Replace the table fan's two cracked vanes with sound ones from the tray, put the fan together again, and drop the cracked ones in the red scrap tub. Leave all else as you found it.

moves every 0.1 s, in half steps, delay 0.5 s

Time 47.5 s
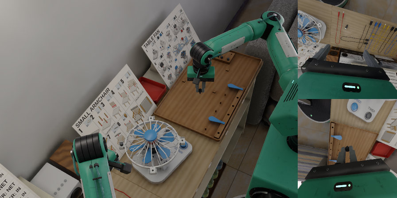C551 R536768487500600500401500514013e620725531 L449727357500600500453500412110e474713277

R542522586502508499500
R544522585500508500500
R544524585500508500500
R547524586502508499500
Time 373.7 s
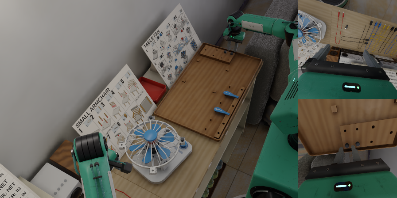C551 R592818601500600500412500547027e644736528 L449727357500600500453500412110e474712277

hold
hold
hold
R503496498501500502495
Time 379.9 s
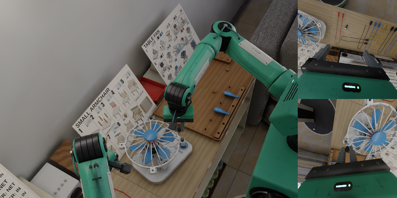C551 R505762424500600500400500506013e553711503 L449727357500600500453500412110e474712277

R447516452499494503500
R457518460
R471526473498498501500
R482532485
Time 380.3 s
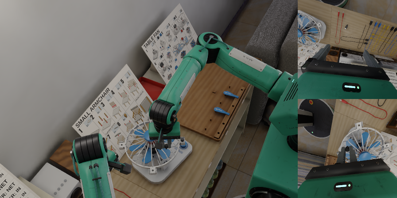C551 R490765408501600500400501501013e539713487 L449728357500600500453500412110e474712277

R492534493501498502500
R496530498
R499522498
R499514498
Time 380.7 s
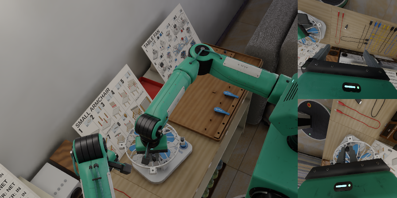C551 R481770399500600500400500498013e532716476 L449727357500600500453500412110e474712277

R502506499
hold
hold
hold
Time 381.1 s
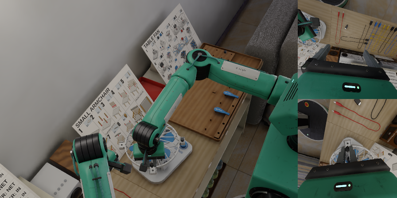C551 R479776398500600501400500497013e531719475 L449727357500600500453500412110e474712277

hold
hold
R505500504
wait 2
R504498502
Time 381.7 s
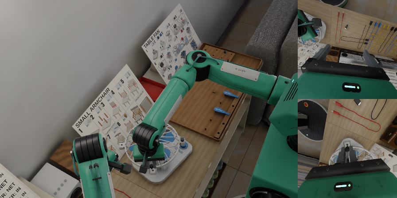C551 R479777397500600500400500497013e531720474 L449727357500600500453500412110e474712277

hold
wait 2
R503500501499500498500
R503502501
R502504499501500497500
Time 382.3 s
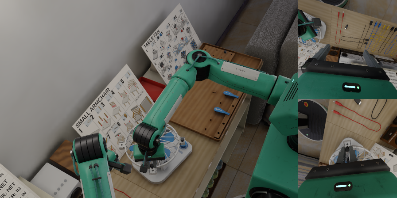C551 R479778398500600500400500497013e531720475 L449727357500600500453500412110e474712277

R502506499500500496500
R503508498500500496500
R503508501501500497500
R503508501
R503506501
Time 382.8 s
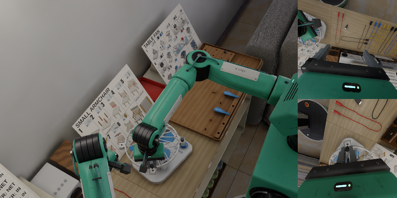C551 R479778398501600500400501497013e531721475 L449727357500600500453500412110e474712277

R503504501
hold
hold
hold
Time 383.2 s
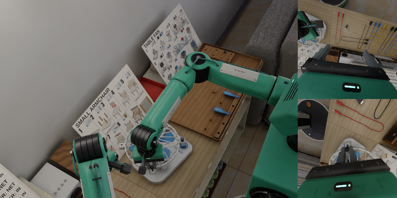C551 R479780398504600501400504497013e530722474 L449727357500600500453500412110e474712277

R503500501
hold
R504502500
R504504500
R503506501
R501506502
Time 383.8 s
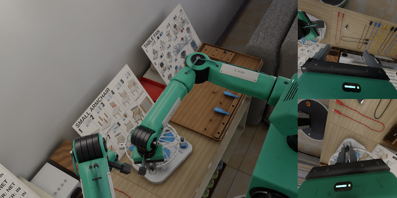C551 R479781398504600501400504497013e530722474 L449727357500600500453500412110e474712277

R503506501
R503506501
R503508501
R503510501
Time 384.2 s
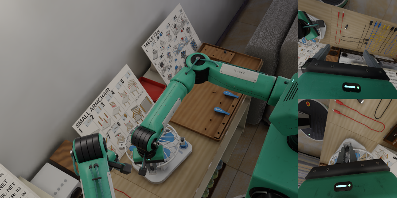C551 R479782398504600501400504497013e530723474 L449727357500600500453500412110e474712277

R503510501
R503508501
R503510501
R503512501
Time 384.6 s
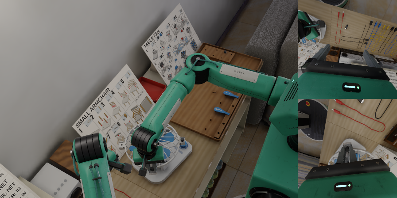C551 R479783398504600501400504497013e530724474 L449727357500600500453500412110e474712277

R503512501
R503512501
hold
hold
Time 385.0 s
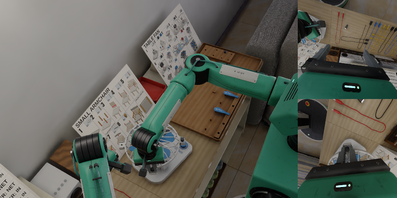C551 R479785398503600501400503497013e530724474 L449727357500600500453500412110e474712277

R503504501
R503500501
R503498501
R503496501
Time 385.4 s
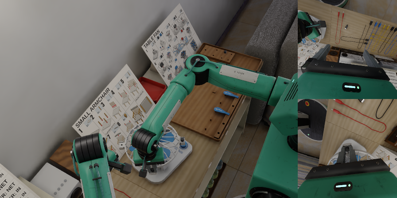C551 R479786398504600500400504497013e530725474 L449727357500600500453500412110e474712277

hold
hold
R503496501500500500514
hold
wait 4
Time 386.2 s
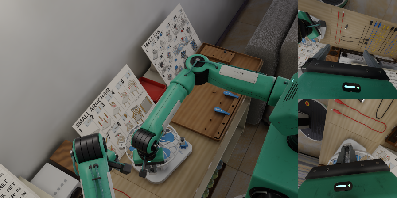C551 R479786398504600500400504497017e530725474 L449727357500600500453500412110e474712277

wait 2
R503488501
R504476500499500503500
R503456498
R504442500500500504500
R511434507500500504500
R525436520499500505500
R546452540499504503500
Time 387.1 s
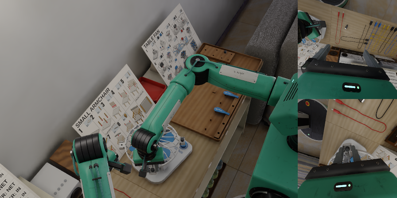C551 R479784398504600501400504497027e530723474 L449727357500600500453500412110e474712277

R564472556500506500500e541480564
R573486567500508500500
R576490572500508500500
R574492577499508498500
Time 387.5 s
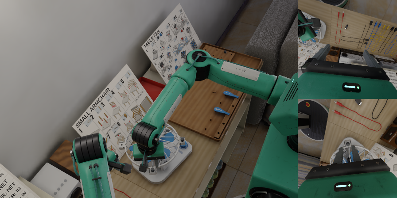C551 R480772398500600500400500497027e533716477 L449727357500600500453500412110e474712277

R568494579499506498500
R562500584500506500500
R553504589502508499500
R551506593501508497500
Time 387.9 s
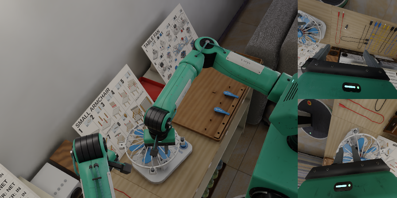C551 R493767410499600500400499502027e543713492 L449727357500600500453500412110e474712277

R548506592501508497500e585508560
R547506595500508500500
R546504596500508500500
R547502595500508500500
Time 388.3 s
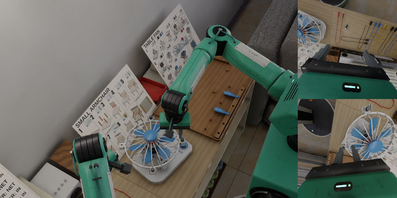C551 R506766428499600500400499506027e558714508 L449727357500600500453500412110e474712277

R548504592502508499500e594510541
R548506592502508499500
R545506592500508500500
R546508593500508500500
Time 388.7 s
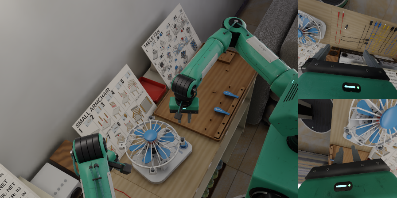C551 R516768447499600500401499512027e578717521 L449727357500600500453500412110e474713277

R545506592502508499500
R546508593502508499500
R546508593500508500500e588510505
R544512593500506500500
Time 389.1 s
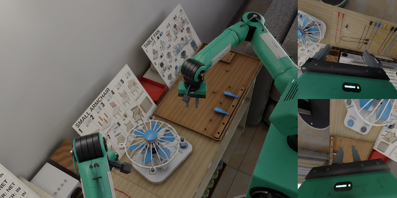C551 R525769467499600500402499518027e599720529 L449727357500600500453500412110e474713277

R541516592502504499500
R541520592502504499500
R540520590500506500500
R538520591500506500500
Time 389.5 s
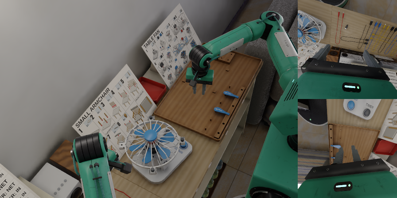C551 R535771487499600500403499524027e620723531 L449727357500600500453500412110e474712277

R539520593
R539520593503504501500
R540520590503506501500
R540518590500506500500
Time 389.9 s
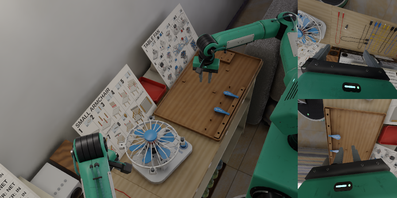C551 R543775507500600500404500527027e635726530 L449727357500600500453500412110e474712277

R540518590500504500500
R538520591502504499500
R537522589502504499500
R538522591503506501500
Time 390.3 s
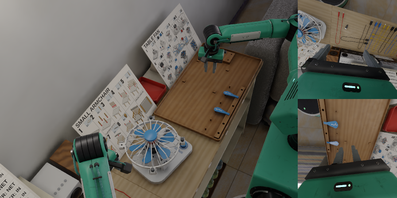C551 R551780527499600500405500531027e646729528 L449727357500600500453500412110e474712277

R538522591501506502500
R538520591500504500500
R538520591502504499500
R537520589502504499500
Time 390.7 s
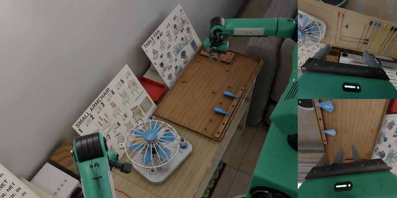C551 R559784547500600500406500534027e651730527 L449727357500600500453500412110e474712277

R540520590503504501500e481498506 Le499502503
R539518593503506501500
R538518591503506501500
R535526586500504500500
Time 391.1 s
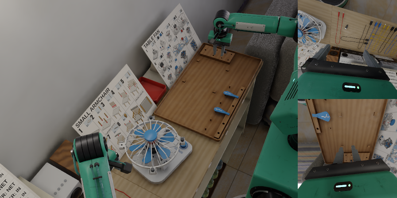C551 R567789567500600499407500537027e651731526 L449727357500600500453500412110e474712277

R530532577500504500500
R525542560502506499500
R519552542
R512558525503504501500
